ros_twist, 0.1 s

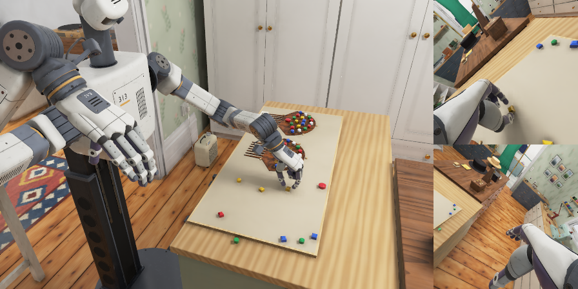R 400 -400 442, 0 0 -100, 100 0 0, 96, tips 15 -12 123, 21 106 124, 4 106 125, -13 107 122, -28 104 102. L 595 159 39, 0 0 -100, -100 7 0, 10, tips 15 -29 124, 15 -65 125, 6 -43 74, -10 -40 66, -22 -39 59. Base. Camera 738 -768 759, -34 78 -52, 92 38 -4

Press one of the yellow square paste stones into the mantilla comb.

right_twist: {linear: {x: 0.000, y: 0.000, z: 0.000}, angular: {x: 0.00, y: 0.00, z: 0.00}}
right_gripper: {position: 0.096}
right_thumb: {thumb_x: 0.000, thumb_y: 0.000, thumb_z: 0.000}
right_index: {index_x: 0.000, index_y: 0.000, index_z: 0.000}
right_middle: {middle_x: 0.000, middle_y: 0.000, middle_z: 0.000}
right_ring: {ring_x: 0.000, ring_y: 0.000, ring_z: 0.000}
right_little: {little_x: 0.000, little_y: 0.000, little_z: 0.000}
left_twist: {linear: {x: -0.001, y: 0.000, z: -0.026}, angular: {x: 0.00, y: 0.00, z: 0.00}}
left_gripper: {position: 0.005}
left_thumb: {thumb_x: 0.000, thumb_y: -0.016, thumb_z: 0.000}
left_index: {index_x: 0.002, index_y: 0.018, index_z: 0.001}
left_middle: {middle_x: 0.000, middle_y: 0.000, middle_z: 0.000}
left_ring: {ring_x: 0.000, ring_y: 0.000, ring_z: 0.000}
left_little: {little_x: 0.000, little_y: 0.000, little_z: 0.000}
cmd_vel: {linear: {x: 0.000, y: 0.000}, angular: {z: 0.00}}
